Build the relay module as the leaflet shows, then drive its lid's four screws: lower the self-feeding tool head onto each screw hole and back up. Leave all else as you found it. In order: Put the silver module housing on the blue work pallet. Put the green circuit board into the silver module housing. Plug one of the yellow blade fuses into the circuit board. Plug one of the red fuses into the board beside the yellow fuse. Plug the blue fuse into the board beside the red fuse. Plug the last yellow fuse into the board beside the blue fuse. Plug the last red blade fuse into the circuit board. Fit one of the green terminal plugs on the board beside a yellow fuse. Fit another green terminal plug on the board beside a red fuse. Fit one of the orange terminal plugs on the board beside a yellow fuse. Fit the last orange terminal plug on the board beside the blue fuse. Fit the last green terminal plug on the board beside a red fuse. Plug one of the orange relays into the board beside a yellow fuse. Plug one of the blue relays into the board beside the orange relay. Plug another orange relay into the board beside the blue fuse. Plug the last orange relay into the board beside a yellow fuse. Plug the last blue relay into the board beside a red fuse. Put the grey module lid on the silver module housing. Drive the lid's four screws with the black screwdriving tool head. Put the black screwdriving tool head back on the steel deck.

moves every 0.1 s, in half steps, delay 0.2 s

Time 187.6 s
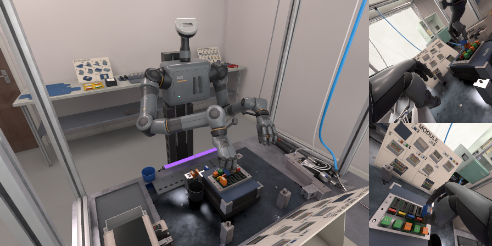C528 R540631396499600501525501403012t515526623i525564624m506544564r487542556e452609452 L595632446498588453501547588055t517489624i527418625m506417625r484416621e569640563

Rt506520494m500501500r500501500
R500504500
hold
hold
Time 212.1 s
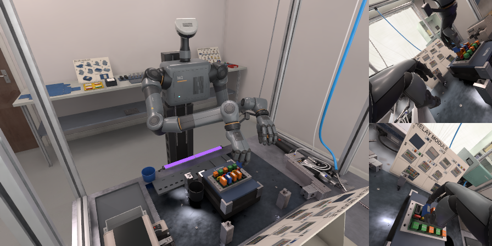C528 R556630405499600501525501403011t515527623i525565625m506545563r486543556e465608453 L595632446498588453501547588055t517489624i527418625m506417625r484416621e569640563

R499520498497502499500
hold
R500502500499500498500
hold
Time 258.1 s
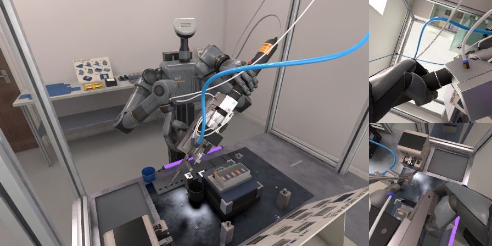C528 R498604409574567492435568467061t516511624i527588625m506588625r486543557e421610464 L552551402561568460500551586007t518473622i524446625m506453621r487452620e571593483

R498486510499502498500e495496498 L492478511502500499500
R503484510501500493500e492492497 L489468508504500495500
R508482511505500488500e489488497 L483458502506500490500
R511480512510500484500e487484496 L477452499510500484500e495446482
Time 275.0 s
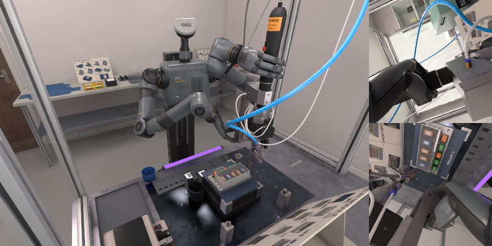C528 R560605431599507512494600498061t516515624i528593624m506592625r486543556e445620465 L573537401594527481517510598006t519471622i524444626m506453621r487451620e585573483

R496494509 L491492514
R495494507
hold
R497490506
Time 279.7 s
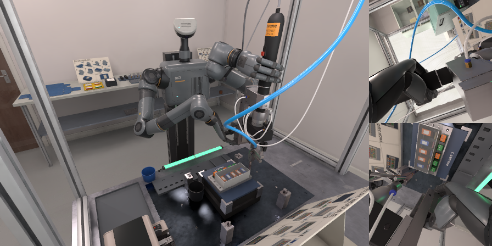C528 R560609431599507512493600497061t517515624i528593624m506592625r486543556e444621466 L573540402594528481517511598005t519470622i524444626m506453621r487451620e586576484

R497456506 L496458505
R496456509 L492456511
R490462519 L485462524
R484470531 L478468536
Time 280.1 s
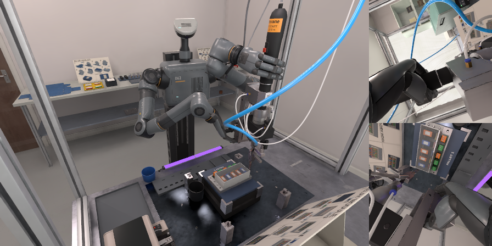C528 R560605431599507512493600497061t517515624i528593624m506592625r486543556e445620465 L573537401594528481517510598005t519470622i524444626m506453621r487451620e585573483

R482478539 L474478545
R480484540 L474482545
R483492532 L479490538
R489496522 L485496528
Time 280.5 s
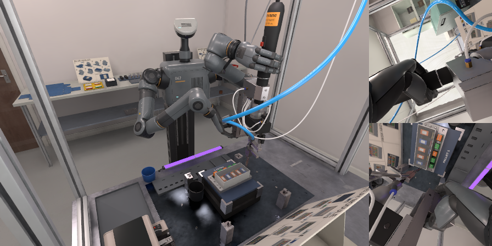C528 R558601435599507511493600498061t517515624i528593624m506592625r486543556e444620465 L571533405594527481517510598005t519470622i524444626m506453621r487451620e584572482

R493498513 L491498518
R497498508 L495498512
R497496508 L493496513
R497496508 L491494514
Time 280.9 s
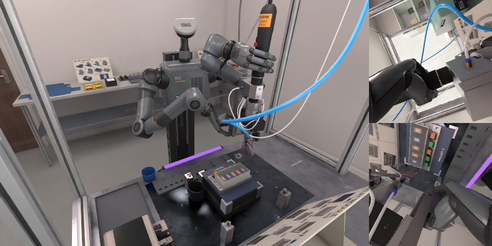C528 R556603439599507511493600498061t517515624i528593624m506592625r486543556e442622468 L569535409594527481517510598005t519470622i524444626m506453621r487451620e585574483

R496494509 L491494514
R495496507 L492494511
R497494506 L494492510
hold
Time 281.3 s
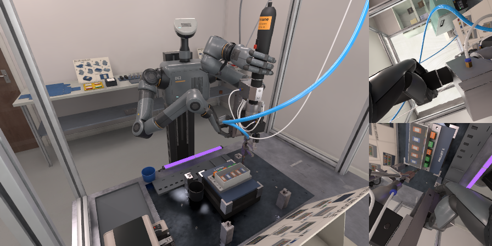C528 R556604439599507511493600498061t517515624i528593624m506592625r486543556e441623469 L569536409594527481517510598005t520470622i524444626m506453621r487451620e585575483

hold
hold
hold
hold
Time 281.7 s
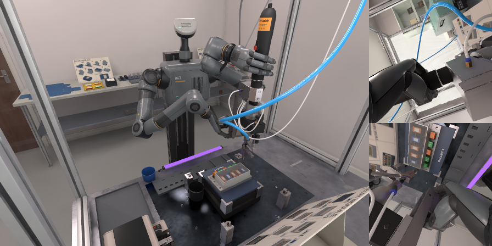C528 R556605439599507511493600498061t517515624i528593624m506592625r486543556e441623469 L569537409594527481517510598005t520470622i524444626m506453621r487451620e585575483

hold
hold
hold
R501488506 L497488511
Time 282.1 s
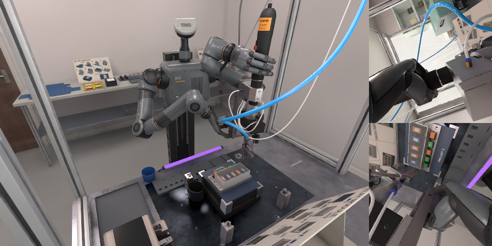C528 R556605439599507511493600498061t517515624i528593624m506592625r486543556e441623469 L569537409594527481517510598005t520470622i524444626m506453621r487451620e585575483

R503486505 L498488510
R503490505 L498492510
R499496507 L496496509
hold
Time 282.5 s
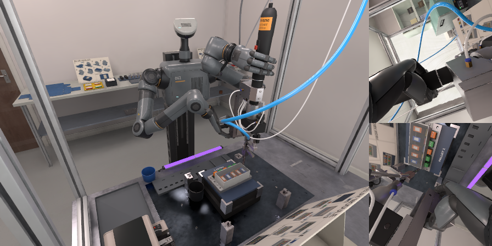C528 R557605439599507511493600498061t517515624i528593624m506592625r486543556e442623468 L570536409594527481517510598005t520470622i524444626m506453621r487451620e586575483

hold
R497492506
hold
L494492510t501474492r500502499
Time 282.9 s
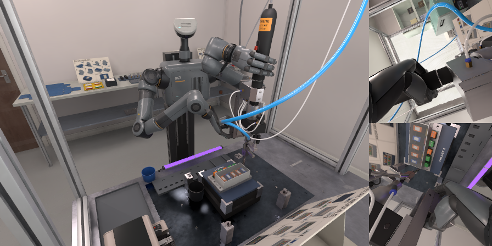C528 R557605439599507511493600497061t517515624i528593624m506592625r486543556e442623469 L570537409594527481517510598005t520470622i524444626m506453621r487451620e586575483

hold
R497488506 L493488508
R497482506 L493482508
R495482507 L493482508
R495488507 L492488511
R497494508 L493492513
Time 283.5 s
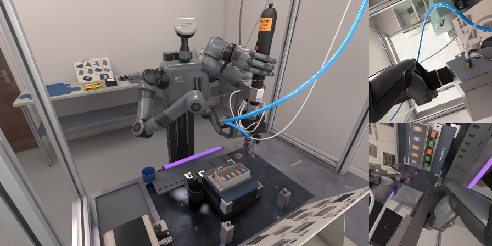C528 R557605439599507511493600497061t517515624i528593624m506592625r486543556e442623468 L570537409594527481517510598006t519471622i524444626m506453621r487452619e585575483

R497492508
hold
hold
hold
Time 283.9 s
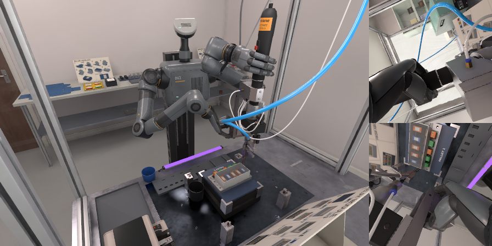C528 R556605439599507511493600498061t517515624i528593624m506592625r486543556e442623469 L570537409594527481517510598006t519471622i524444626m506453621r487452619e586575483

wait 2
R498486505 L494486510
R498482505 L493482508
R498486505 L494486510
R497494506 L492492511
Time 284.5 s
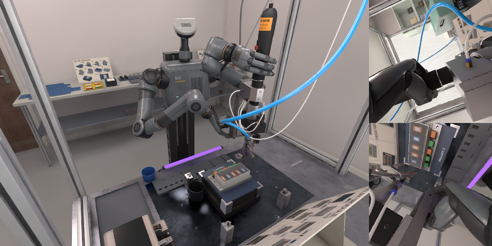C528 R557605439599508511493600498061t517515624i528593624m506592625r486543556e442623468 L570536409594527481517510598006t519471622i524444626m506453621r487452620e585575483

hold
hold
L492490511
hold
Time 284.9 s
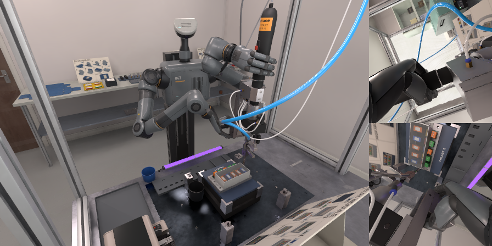C528 R557605439599507511493600498061t517515624i528593624m506592625r486543556e442623469 L570537409594527481517510598005t519471622i524444626m506453621r487452620e585575483

hold
hold
R497498506 L494496510
R497504508 L495504512
R497512506 L494510510
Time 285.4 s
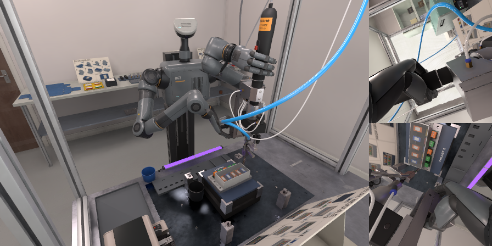C528 R557605439599507511493600497061t517515624i528593624m506592625r486543556e442623469 L570537409594527481517510598005t519471622i524444626m506453621r487452620e585575483

R497512506 L495512507
R497506506 L495506507
hold
Lt503473491r500501500
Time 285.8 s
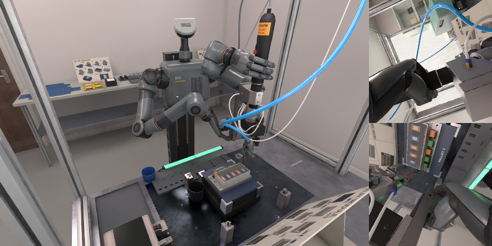C528 R557609439599507511493600497061t517515624i528593624m506592625r486543556e441624470 L569540409594527480517511598005t519471622i524444626m506453621r487452619e586578484

hold
hold
hold
hold
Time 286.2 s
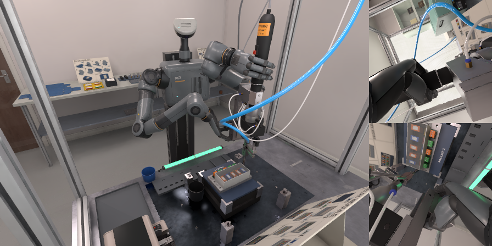C528 R556609439599507511493600497061t517515624i528593624m506592625r486543556e441624470 L569540410594527481517511598005t519470622i524444626m506453621r487451620e586578484

R498480505 L496482505
R498466505 L496466505
R497452506 L495454507e497470495
R497448506 L494450510
R499446507 L497446511
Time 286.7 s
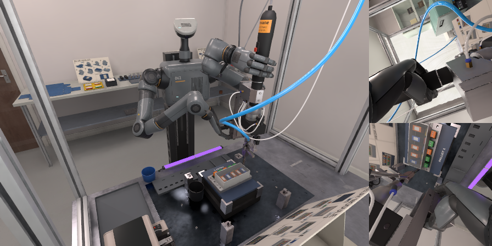C528 R557604439599508512493600498061t517515624i528593624m506592625r486543556e442623468 L570536409594527481517510598005t519470622i524444626m506453621r487451620e586574483

R505444506 L499442512
R512448501 L505444506
R515452494 L510450502
R510468497 L505466504
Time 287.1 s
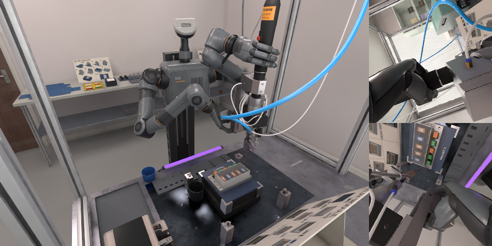C528 R558597439599507512493600498061t517515624i528593624m506592625r486543556e445620465 L571529408594527481517510598005t519470622i524444626m506453621r487451620e585570482

hold
L490486512
hold
hold
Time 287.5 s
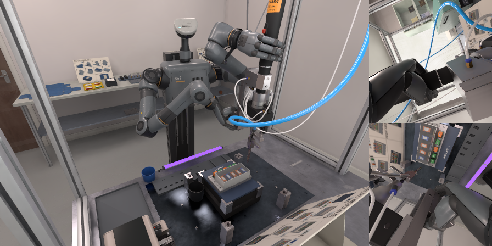C528 R560593437599507512493600498061t517515624i528593624m506592625r486543556e448618463 L573525407594527481517510598005t519470622i524444626m506453621r487451620e584567482

hold
hold
hold
hold
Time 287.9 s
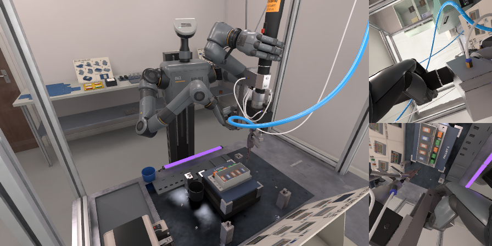C528 R560593437599507511493600498061t517515624i528593624m506592625r486543556e448618463 L573525407594527481517510598005t519470622i524444626m506453621r487451620e584567482

hold
hold
hold
hold
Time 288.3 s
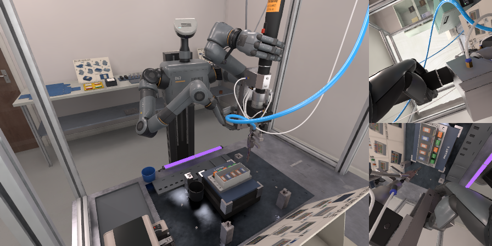C528 R560593437599507511493600498061t517515624i528593624m506592625r486543556e448618463 L573525407594527481517510598005t519470622i524444626m506453621r487451620e584567482

hold
hold
hold
hold
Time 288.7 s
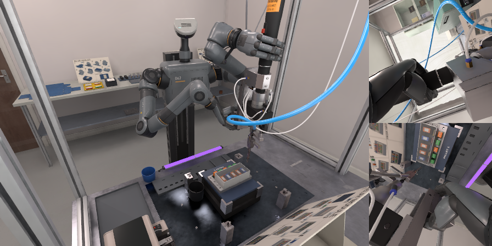C528 R560593437599507511493600498061t517515624i528593624m506592625r486543556e448618463 L573525407594527481517510598005t519470622i524444626m506453621r487451620e584567482

B500500502
B500500511
B500500527
R501488511 L498488514499498503500 B500500545
B500500558
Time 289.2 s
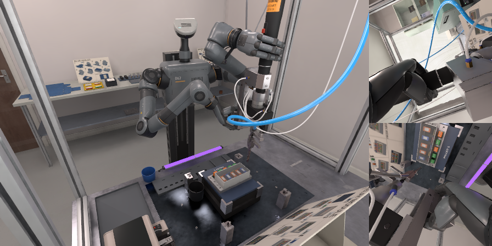C528 R561593438599507512493600498061t517515624i528593624m506592625r486543556e449618462 L573525408595527481516510598005t519470622i524444626m506453621r487451620e585567483

R507488514496498502500 L507488517 B500500566
B500500568
R496488509 L491488514 B500500564
B500500554
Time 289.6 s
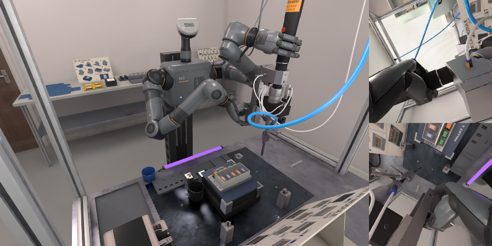C528 R579593450596507528494600496061t517515624i528593624m506592625r486543556e464618456 L597525422596526498500510600005t519470622i524444626m506453621r487451620e595567498

B500500541
B500500526
R489488501498500501500 L481488503
R488488499 L480488501
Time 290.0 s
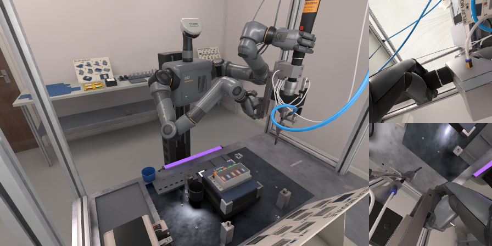C528 R596593467589507545494600495061t517515624i528593624m506592625r486543556e481617452 L618525443595527514483510598005t519470622i524444626m506453621r487451620e603567516

hold
hold
hold
hold
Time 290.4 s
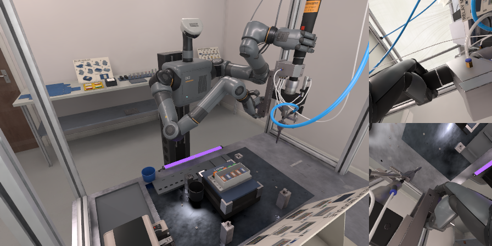C528 R596593468589507546494600496061t517515624i528593624m506592625r486543556e483618452 L619525444595527516481510598005t519470622i524444626m506453621r487451620e603567518

hold
hold
hold
R492492506498500501500 L488486506498500501500
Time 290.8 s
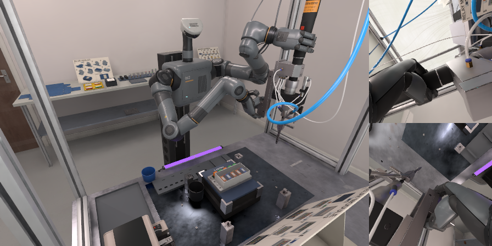C528 R596593468589507546494600496061t517515624i528593624m506592625r486543556e483618452 L619524444595527516481510598005t519470622i524444626m506453621r487451620e603567518

hold
Lt501474491
hold
hold
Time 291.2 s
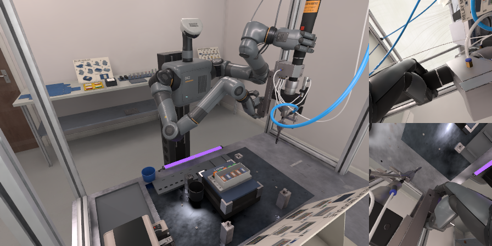C528 R596593468589507546495600496061t517515624i528593624m506592625r486543556e483618452 L619525443595526516481510598005t520470622i524444626m506453621r487451620e603567518

hold
hold
hold
hold
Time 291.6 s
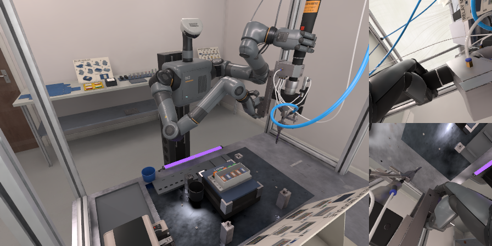C528 R596593468589507546494600496061t517515624i528593624m506592625r486543556e483618452 L619524444595526516481510598005t520470622i524444626m506453621r487451620e604567518

hold
hold
hold
R491490505
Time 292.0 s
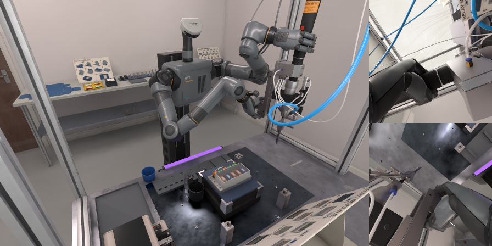C528 R596593468589507546494600496061t517515624i528593624m506592625r486543556e483618452 L619524444595526516481510598005t520470622i524444626m506453621r487451620e604567518

hold
R495490507
hold
hold
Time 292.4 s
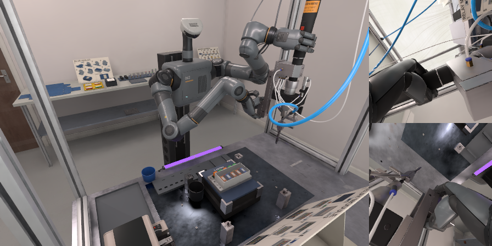C528 R596593467589507546494600496061t517515624i528593624m506592625r486543556e483618452 L619524444595526516481510598005t520470622i524445626m506453621r487451620e604567518

hold
R486482498495498503500 L491480509497498506500
R476472488492496506500 L491472509491496509500
R465466476488494511500 L488466506487494514500
